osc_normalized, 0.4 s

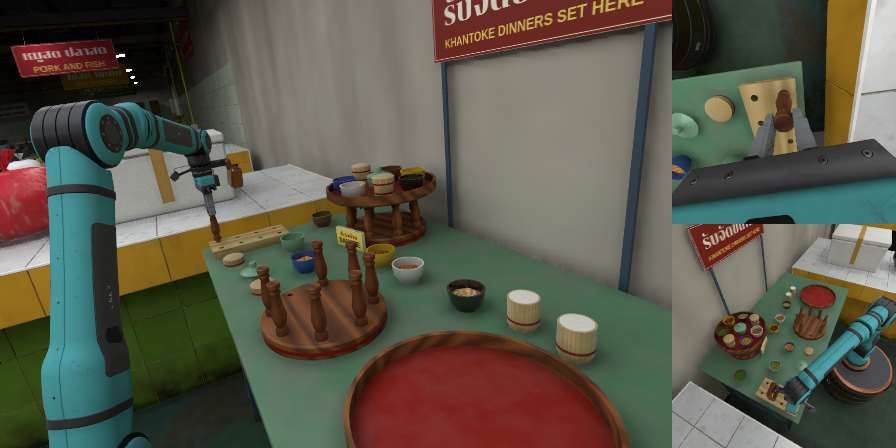R 450 681 141, 0 0 -100, 0 100 0, 25. Base. Camera 233 -664 465, 42 85 -31, 87 -48 -13

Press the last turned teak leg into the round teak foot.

[0.023, -0.270, 0.263, 0.000, 0.000, 0.000, 1.00, 0.000, 0.000, 0.000]
